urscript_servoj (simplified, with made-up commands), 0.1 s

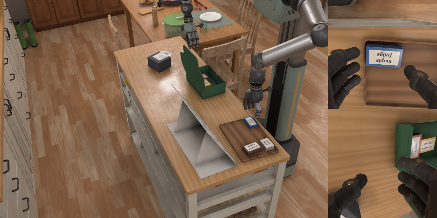R joints 93 63 -114 112 -51 6 46, 476 -241 169, 6 38 -92, -4 93 38, 44, tips 0 -31 145, 23 30 147, 0 30 147, -23 30 147. L joints 86 70 -116 106 -62 -9 29, 420 411 89, 0 0 -100, 9 100 0, 64, tips 0 41 145, 23 -40 147, 0 -40 147, -23 -40 147. Torso joints 925. Base. Camera 1268 1581 1259, -23 -74 -63, -93 35 -7
right: servoj([1.6291, 1.1029, -1.9873, 1.9532, -0.8937, 0.1089, 0.7959])
right: rq_move(166)
right: set_thumb([0.000, -0.031, 0.145])
right: set_index([0.023, 0.030, 0.147])
right: set_middle([0.000, 0.030, 0.147])
right: set_ring([-0.023, 0.030, 0.147])
left: servoj([1.5000, 1.2250, -2.0188, 1.8533, -1.0741, -0.1584, 0.5027])
left: rq_move(126)
left: set_thumb([0.000, 0.041, 0.145])
left: set_index([0.023, -0.040, 0.147])
left: set_middle([0.000, -0.040, 0.147])
left: set_ring([-0.023, -0.040, 0.147])
set_torso([0.925])
set_base([0.000, 0.000, 0.0000])

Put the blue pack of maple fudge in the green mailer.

right: servoj([1.6291, 1.1021, -1.9873, 1.9519, -0.8937, 0.1095, 0.7956])
right: rq_move(165)
left: servoj([1.4825, 1.2108, -2.0216, 1.8306, -1.0547, -0.1589, 0.4924])
left: rq_move(120)
left: set_thumb([0.000, 0.044, 0.145])
left: set_index([0.023, -0.042, 0.147])
left: set_middle([0.000, -0.042, 0.147])
left: set_ring([-0.023, -0.042, 0.147])
set_base([0.000, 0.000, -0.0002])
